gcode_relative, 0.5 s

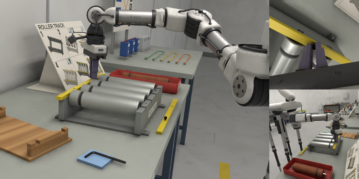R 792 -187 100, 0 -1 -100, 71 -71 1, 9. Base. Camera 353 880 377, 24 -93 -27, -96 -27 9

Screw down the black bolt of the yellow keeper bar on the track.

G91 G1 X0.0 Y0.0 Z0.0 A0.0 B-0.1 C2.9 S23.6
